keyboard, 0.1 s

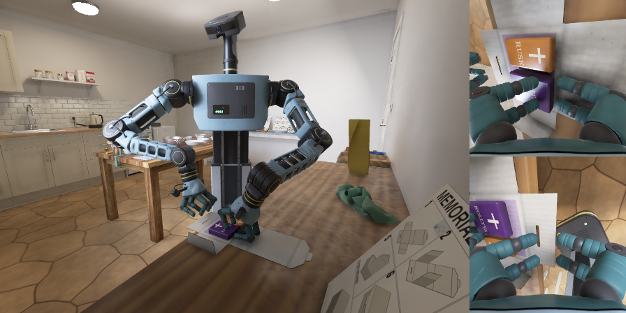R -116 363 682, 28 94 -18, -80 34 50, 23, tips 19 -20 109, 19 19 109, -19 20 109, -19 -19 109. L -6 370 592, -39 88 25, 74 47 -48, 22, tips 19 19 109, 19 -19 109, -19 -20 109, -19 20 109. Base. Camera 377, 0 21 98, 100 0 0

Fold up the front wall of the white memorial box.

R> x1
